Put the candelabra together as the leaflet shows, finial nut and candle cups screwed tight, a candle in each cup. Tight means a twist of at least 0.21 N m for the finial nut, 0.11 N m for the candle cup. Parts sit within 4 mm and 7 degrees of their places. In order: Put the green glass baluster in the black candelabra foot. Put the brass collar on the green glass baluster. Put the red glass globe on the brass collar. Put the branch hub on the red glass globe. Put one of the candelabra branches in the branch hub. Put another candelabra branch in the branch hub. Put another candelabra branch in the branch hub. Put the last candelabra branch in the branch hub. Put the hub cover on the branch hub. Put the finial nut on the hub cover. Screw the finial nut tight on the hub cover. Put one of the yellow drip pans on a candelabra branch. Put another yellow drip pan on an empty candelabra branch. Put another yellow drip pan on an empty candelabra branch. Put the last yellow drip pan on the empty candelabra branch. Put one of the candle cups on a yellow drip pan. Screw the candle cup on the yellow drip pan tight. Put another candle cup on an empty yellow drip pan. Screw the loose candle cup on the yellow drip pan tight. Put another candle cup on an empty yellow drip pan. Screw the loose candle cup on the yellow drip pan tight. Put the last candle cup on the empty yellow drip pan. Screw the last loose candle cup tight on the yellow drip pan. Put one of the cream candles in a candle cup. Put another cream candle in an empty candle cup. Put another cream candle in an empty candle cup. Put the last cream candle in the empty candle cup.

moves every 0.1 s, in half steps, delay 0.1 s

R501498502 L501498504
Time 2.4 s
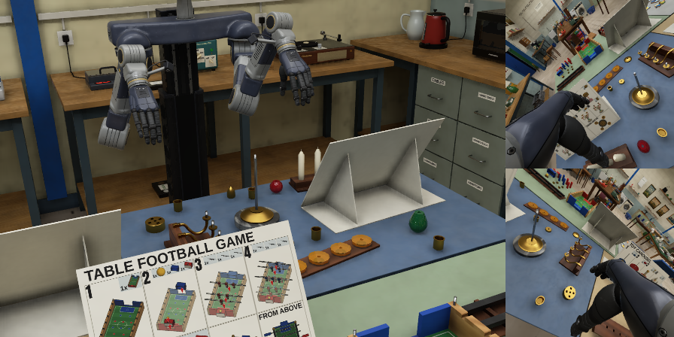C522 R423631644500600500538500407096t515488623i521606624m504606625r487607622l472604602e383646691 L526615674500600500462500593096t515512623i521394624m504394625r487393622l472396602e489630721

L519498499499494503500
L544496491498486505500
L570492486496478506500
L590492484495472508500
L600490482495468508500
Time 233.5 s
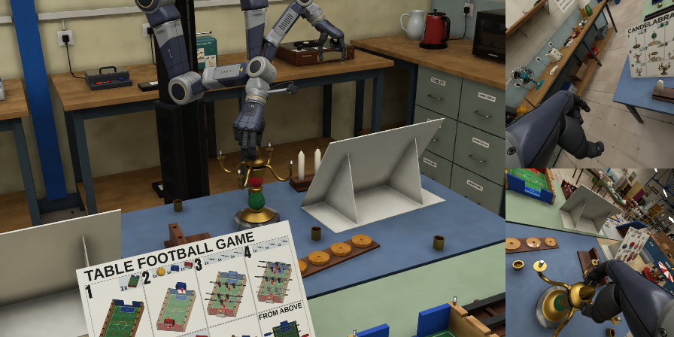C522 R497642629500600500465500406032t513523624i524570625m506570625r490541561l478540555e444612697 L571607775500600500405500530043t515493624i515413626m506456574r490460566l479461560e502614767

R498500501r500500502l501499504
R498500501500500500500r500500502l500500502
Rr500500502l500500501
Rt501503501i499498501m500496500r500500503
R496498501t501511501i499490501m500488500
Rt500512500i500489500m500488500
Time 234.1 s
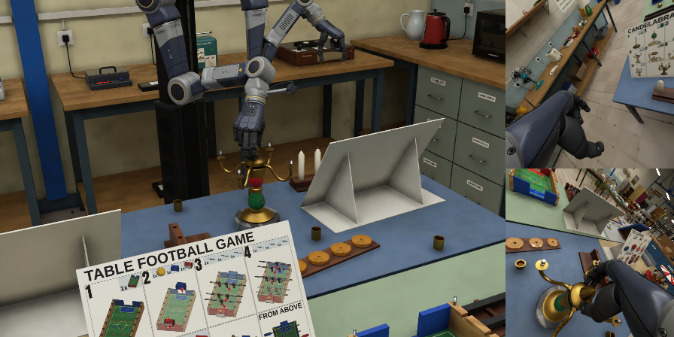C522 R498643628500600500466500406031t515524624i524570625m506570626r490541564l479539559e443612697 L572607774500600500405500530043t515493624i515413626m506456574r490460566l479461560e502614767

R496500500t500503499i500499499m500499499
Rt501515494i499496497m499496496r500500498l500500499
Rt503526490i498491496m499491494r500500497l501500497
Rt504532487i498487495m499488494
Ri498486496r500500497l501501497
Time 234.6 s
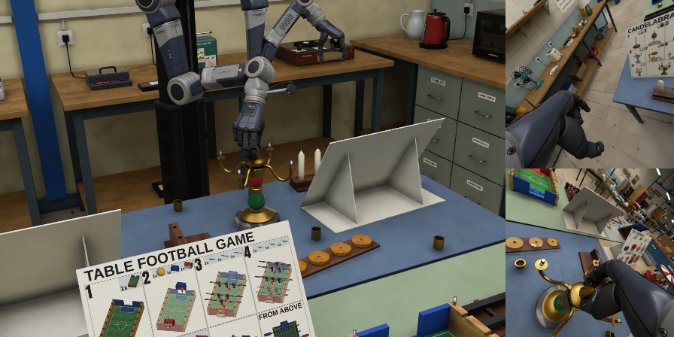C522 R497643629500600500466500406020t515529624i524565625m506563625r490540564l479539558e443612697 L572607775500600500405500530043t515493624i515413626m506456574r490460566l479461560e502614767

R497498499t504531487i498484495m500486494r500500497
Rl500500498
R497500499500502500500i497484495r500500497l500500498
R497502499500516500500l500500498
R497502499500532500500
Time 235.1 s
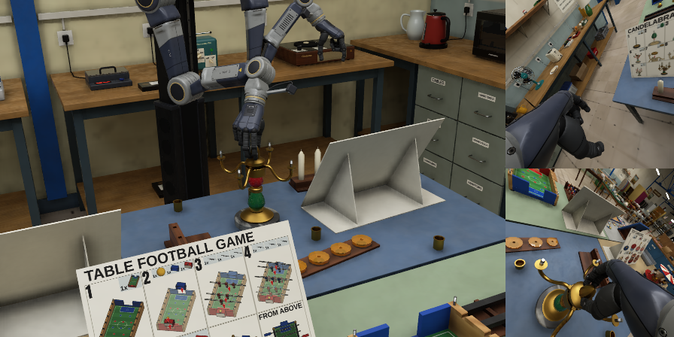C522 R497643629500600500464500407019t515530624i524565625m506562624r490540560l479540554e443612697 L572607775500600500405500530043t515493624i515413626m506456574r490460566l479461560e502614767

R497500499500540500500r500501498l500501498
R496500500500542500500
R496500500500542500500t509532487i498486495r500501498
R496500500500542500500
R496500500500542500500
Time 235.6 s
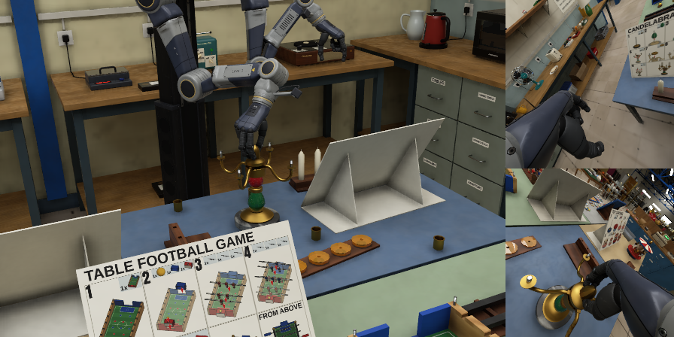C522 R498643629500600500433500426018t509530624i525563625m506563625r490541557l478541552e452609694 L572607774500600500405500530043t515493624i515413626m506456574r490460566l479461560e502614767

R496500500500540500500t513531487r499501499l500501499
R496500501500526500500
R497498499500510500500t515531487i496486495m499488495r500501499
hold
Rt515530487i496484494m499490495r500501500
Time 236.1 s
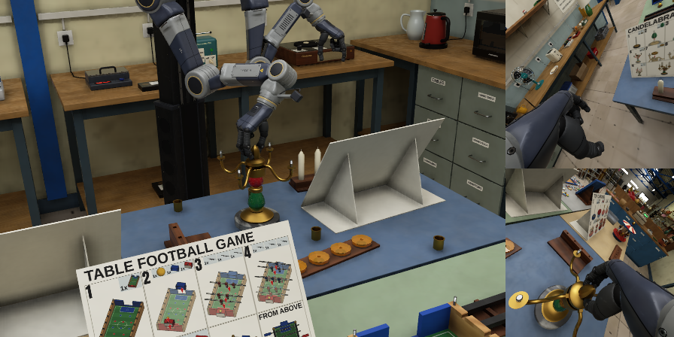C522 R497643629500600500417500444016t509531623i525564625m506560624r490542556l478542551e458605692 L572607775500600500405500530043t515493624i515413626m506456574r490460566l479461560e502614767

Rt513525491i497487495m500492496
Rt505510498i499495499m500497499
R499494496t500499500i500501500m500501500r500499500
R499494496500488500500t500498500i500502500m500502500
R501496497499472498500t500498500i500503500m500503500
R502498499499456498500t501497500i500504500m500504500
R500498500500446500500t504495500m501507500r500498502l500499501
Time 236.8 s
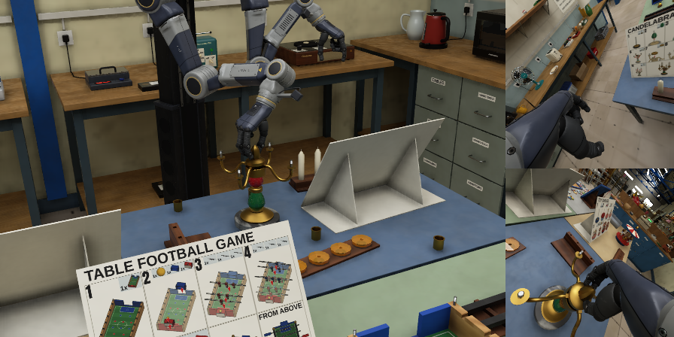C522 R497642629500600500423500436022t508527624i524566625m505563624r490542556l478542551e456606692 L572607774500600500405500530043t515493624i515413626m506456574r490460566l479461560e502614767

R499498503500450500500t506495500m501507501r500499506l501498505
R499500503500462500500t505498500m501505501r500500505l500498504
R498500501500478500500t503500501m500501501r500500503l501498506
Rr500500502
Rr500500502l501500504
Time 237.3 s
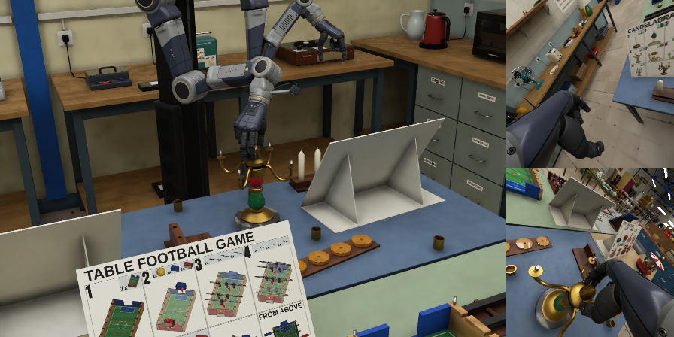C522 R498642629500600500452500412032t514523624i524570625m506571625r490541561l478540555e447611696 L572607774500600500405500530043t515493624i515413626m506456574r490460566l479461560e502614767

Rr500500502l500500502
Rt500504500i500497500m500497500r500500503
Rt500512500i500489500m500488500
Rt500512500i500489500m500488500
Rt500504499i499500500m500500499
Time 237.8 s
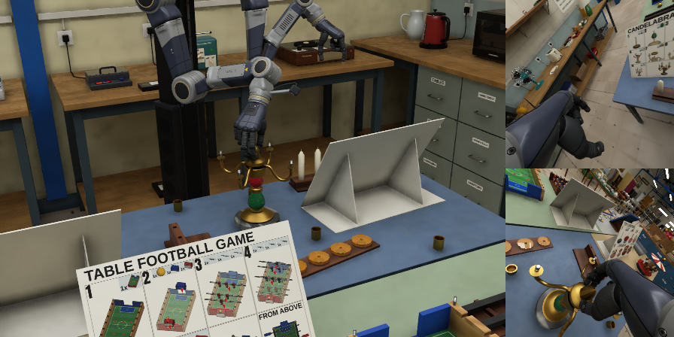C522 R498642629500600500453500412027t515525625i524568625m506568625r490541565l479539559e447611696 L572607774500600500405500530043t515493624i515413626m506456574r490460566l479461560e502614767

Rt502515494i498496497m500496496r500500498l500501498
Rt503527489i497491496m499491494r500500497l501500497
Rt503531487i498486495m499486494l501501497
Rt503529488r500500497l501501497
Rt504530488i498484495m500485494r500500497
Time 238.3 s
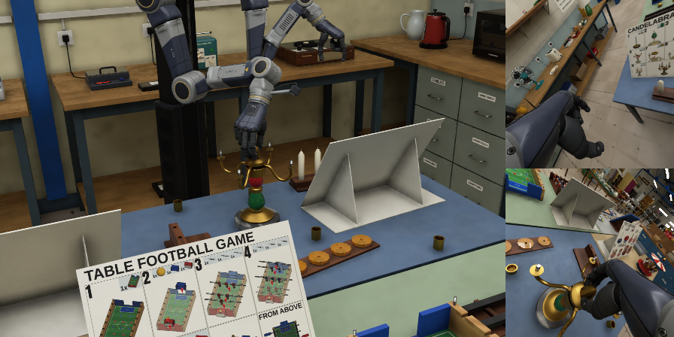C522 R498643629500600500453500412020t515530624i523565625m506565625r490541563l479539557e447611696 L572607774500600500405500530043t515493624i515413626m506456574r490460566l479461560e502614767

R497500499l500500498
R497502499500502500500r500500497l500500498
R498502501500516500500
R498502501500532500500r500501497l500501498
R498502501500540500500
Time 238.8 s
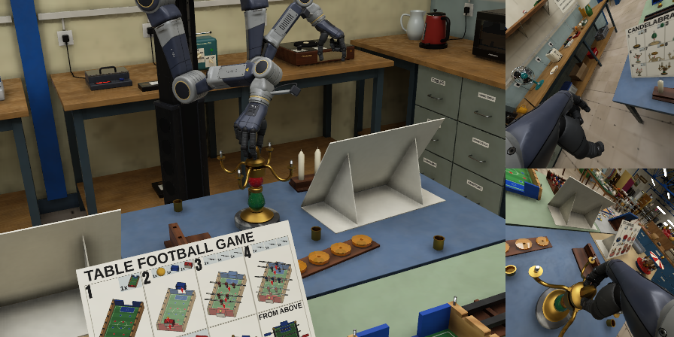C522 R498643629500600500449500414019t514530624i524564625m506564625r490541559l479540553e448610695 L572607775500600499405501530043t515493624i515413626m506456574r490460566l479461560e502614767

R496502501500542500500
R496500501502542499500i497486495r499501499l500501499
R494500502502540499500t510530487
R495500504500530500500
R495500504500522500500t514530488m499484493r500501499
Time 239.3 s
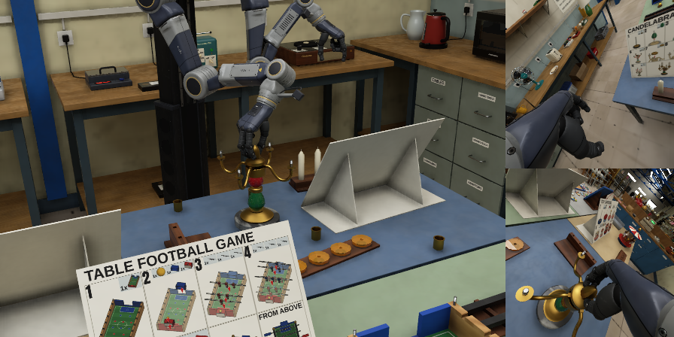C522 R498643628500600500423500436018t508531623i525563625m506565625r490542557l478542552e457606692 L572607774500600500405500530043t515493624i515413626m506456574r490460566l479461560e502614767

R496498501500498500500
hold
Rt516530488
hold
hold
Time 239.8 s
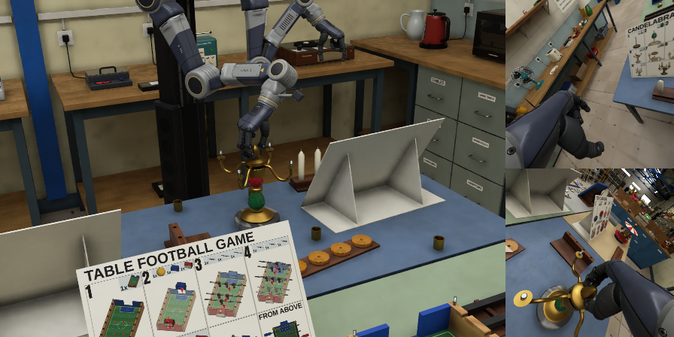C522 R498643628500600499419500441018t509531623i525563625m505565625r490543556l478542551e458605692 L572607774500600500405500530043t515493624i515413626m506456574r490460566l479461560e502614767

Rt513525491i497488496m501487495
Rt505510498i499496499m500495498
Rt500499500i500501500m500501500
Rt500498500i500502500m499502500
Rt501497500i500503500m499503500
Rt501497500i500504500m500504500
Rt503488500i500511500m500511500r500498503l500500502
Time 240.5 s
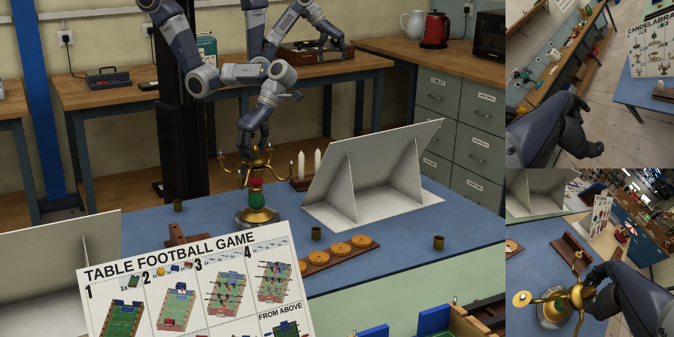C522 R498643628500600500419500442023t508528624i525566625m505567625r490543556l478542551e458605692 L572607774500600500405500530043t515493624i515413626m506456574r490460566l479461560e502614767

Rt504481500i499519500m501518500r500498506l500498505
Rt504478500i499521500m501521500r500500505l500499503
Rt503485500i499514500m501513500r500500503l501498505
Rt502493500r500500502
Rr500500502
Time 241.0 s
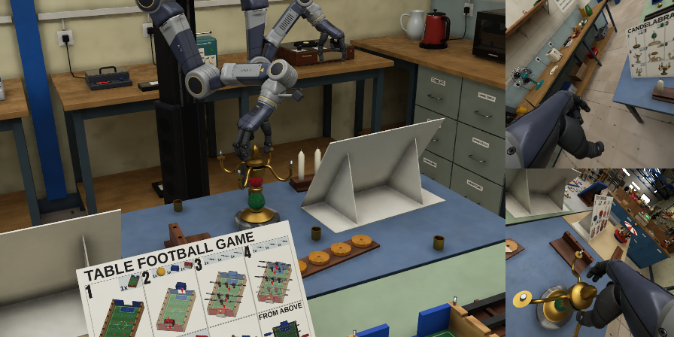C522 R498643628500600500419500442070t513505624i524589625m506590625r490542562l478540556e458605692 L572607774500600500405500530043t515493624i515413626m506456574r490460566l479461560e502614767

Rr500500502l500500502
Rr500500502
R498498501
R498484501r500499501
R498466501r500499501
R498464501
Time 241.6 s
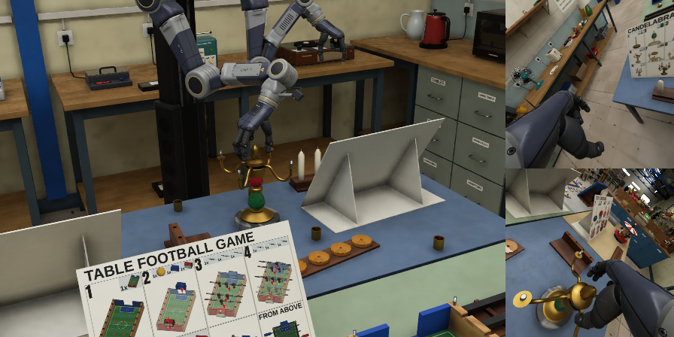C522 R498642628500600500419500442073t514503624i524591625m506591625r490541565l478539559e459605691 L572607774500600500405500530043t515493624i515413626m506456574r490460566l479461560e502614767

R496470501r500500501
R496482501
R498492501
hold
hold
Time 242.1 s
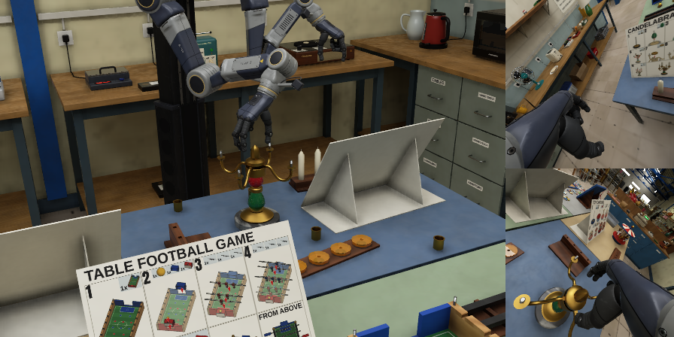C522 R498635628500600499419500442073t514503624i524591625m506591625r490540566l478539559e460604691 L572607774500600500405500530043t515493624i515413626m506456574r490460566l479461560e502614767

hold
B504500497
B511501491
B520502485
B528502479
B536502473
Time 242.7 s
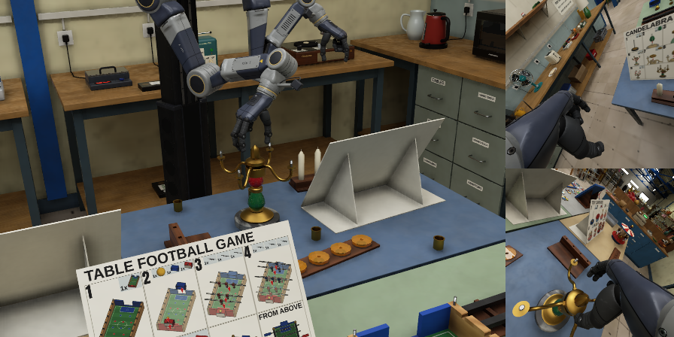C522 R497635626500600499418500443073t514503624i524591625m506591625r490540566l478539559e462604687 L574607771501600499405501531043t515493624i515413626m506456574r490460566l479461560e506614763

B542502467
B547502463
B551503461
B553503459
B554502458
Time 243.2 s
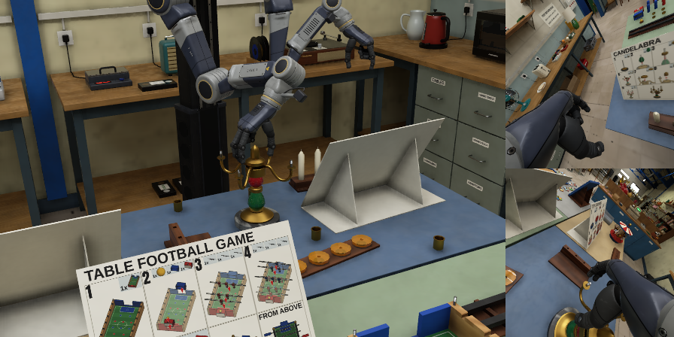C522 R498635602500600499411500455073t514503624i524591625m506591625r490540566l478539559e470604669 L593607735500600499410500544043t515493624i515413626m506456574r490460566l479461560e523614739

B553502459
B552503460
B549503462
B544502466
B538502470
